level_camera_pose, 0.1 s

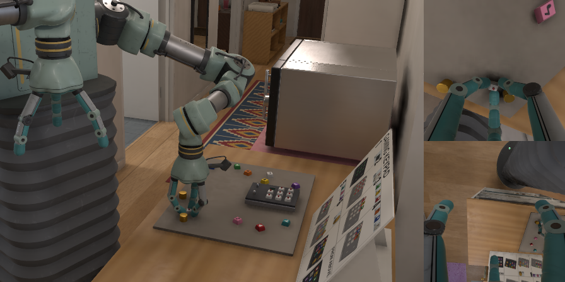R -263 371 893, 0 100 0, 65 0 76, 142, tips 0 -82 147, 71 41 147, -71 41 147. L -32 667 1154, 0 100 0, 70 0 -71, 16, tips 0 16 147, 14 -8 147, -14 -8 147. Base. Camera 690, 1 38 92, 100 -4 0
R434593473500600500565500576142t500500500i500500500m500500500 L492667539500600500570500429016t500500500i500500500m500500500 B500500500

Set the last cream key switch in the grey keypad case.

L492667539500600500570500429001t500498499i498502499m501501499
